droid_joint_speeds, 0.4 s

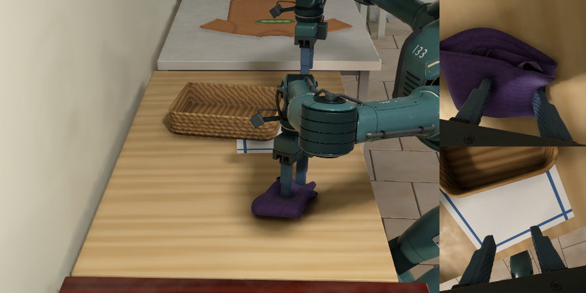R joints 103 48 -82 116 -74 102 -109, 382 -175 161, 0 0 -100, 0 -100 0, 46. L joints 105 52 -108 129 91 -82 58, 347 190 34, 2 5 -100, -31 -95 -6, 54. Torso joints 255. Base. Camera 138 1476 758, 25 -86 -44, -96 -27 -2

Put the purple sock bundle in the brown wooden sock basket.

[0.00, 0.00, 0.00, 0.00, 0.00, 0.00, 0.00, 0.58, -0.03, 0.00, -0.02, 0.00, -0.04, 0.02, 0.00, 0.51, 0.000, 0.000, 0.000, 0.000]
